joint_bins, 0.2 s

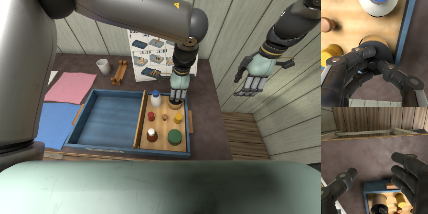R joints 145 55 -132 119 -82 28 -32, 443 -331 1012, 0 0 -100, -100 6 0, 56, tips 0 -38 145, 23 35 147, 0 36 147, -23 36 146. L joints 118 -3 -110 95 -67 27 5, 458 -79 931, -1 1 -100, 100 -6 -1, 13, tips 0 13 145, 23 -8 145, 0 -18 148, -23 -8 145. Torso joints 655. Base. Head 0 58. Camera 123 -2 1366, 53 0 -85, 0 -100 0

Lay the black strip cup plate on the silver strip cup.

128 128 128 128 128 128 128 113 128 128 128 128 128 128 128 128 128 128 128 128 128 128 128 128 128 128 128 33 128 131 128 128 126 128 128 126 128 128 126 128 128 128 128 128 128 128
